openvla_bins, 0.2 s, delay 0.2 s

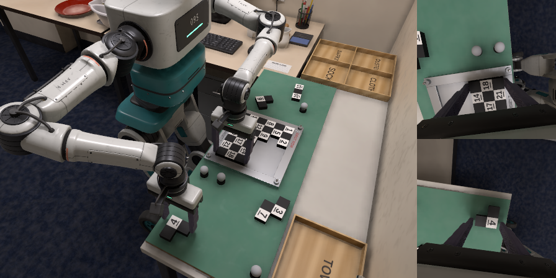R -80 223 815, 0 69 72, -89 -33 32, 77. L 75 47 987, 1 69 73, -89 -33 32, 100. Base. Camera 788, -1 -69 -72

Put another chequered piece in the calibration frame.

128 128 128 128 128 128 154 128 128 128 128 128 128 224 128 128 128
